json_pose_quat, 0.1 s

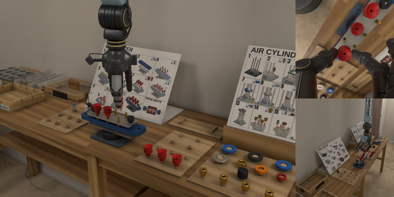R 582 -57 962, 4 3 -100, 85 52 5, 25, tips 0 -25 176, 30 95 176, 0 23 178, -30 99 175. Base. Camera -279 -722 1381, 79 50 -36, 53 -85 -1
{"arm": {"position": [0.582, -0.057, 0.962], "rotation": [0.011, 0.489, 0.872, 0.021], "gripper": 0.025, "thumb": [0.000, -0.025, 0.176], "index": [0.030, 0.095, 0.176], "middle": [0.000, 0.023, 0.178], "ring": [-0.030, 0.099, 0.175]}, "base": [0.000, 0.000, 0.000]}

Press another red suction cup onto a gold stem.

{"arm": {"position": [0.582, -0.053, 0.953], "rotation": [0.010, 0.488, 0.873, 0.024], "gripper": 0.010, "thumb": [0.000, -0.014, 0.172], "middle": [0.000, 0.006, 0.172]}}
